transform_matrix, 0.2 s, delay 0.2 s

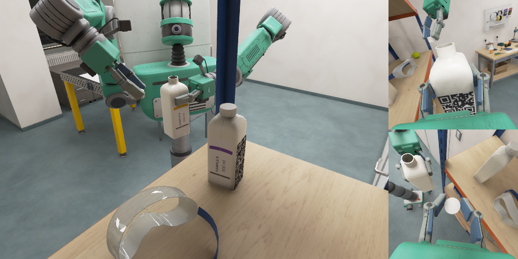R 568 -276 1546, 18 61 -77, 96 -28 0, 31. L 480 -172 1476, 27 -96 -6, -96 -27 0, 56. Base. Camera 1156 -370 1765, -81 32 -49, 38 93 -2
right matrix: 0.217 0.960 0.176 0.568 0.740 -0.280 0.612 -0.276 0.637 -0.003 -0.771 1.546; gripper: 0.031
left matrix: 0.013 -0.963 0.270 0.480 -0.054 -0.271 -0.961 -0.172 0.998 -0.002 -0.056 1.476; gripper: 0.056
base: 0.000 0.000 0.000

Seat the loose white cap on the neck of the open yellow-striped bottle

right matrix: 0.154 0.981 0.122 0.548 0.757 -0.196 0.624 -0.289 0.636 -0.004 -0.772 1.562; gripper: 0.000
left matrix: 0.011 -0.959 0.282 0.521 -0.051 -0.282 -0.958 -0.262 0.999 -0.003 -0.052 1.479; gripper: 0.047
